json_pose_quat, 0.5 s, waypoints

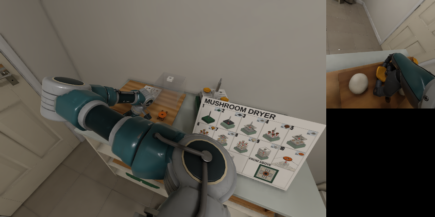R 399 -388 27, -1 0 -100, 72 70 0, 23, tips 16 20 106, 17 73 107, 6 43 74, -10 40 66, -21 39 59. Base. Head -68 45. Camera 84 -79 612, 26 -65 -71, -93 -37 0
{"arm": {"position": [0.399, -0.388, 0.027], "rotation": [0.003, -0.388, -0.922, 0.001], "gripper": 0.023, "thumb": [0.016, 0.020, 0.106], "index": [0.017, 0.073, 0.107], "middle": [0.006, 0.043, 0.074], "ring": [-0.010, 0.040, 0.066], "little": [-0.021, 0.039, 0.059]}, "base": [0.000, 0.000, 0.000], "head": [-1.186, 0.785]}

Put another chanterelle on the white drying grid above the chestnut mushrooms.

{"arm": {"position": [0.398, -0.388, 0.068], "rotation": [0.004, -0.388, -0.922, 0.002], "gripper": 0.007, "thumb": [0.017, 0.027, 0.105], "index": [0.018, 0.067, 0.106], "middle": [0.006, 0.043, 0.069], "ring": [-0.010, 0.040, 0.060], "little": [-0.020, 0.040, 0.054]}}
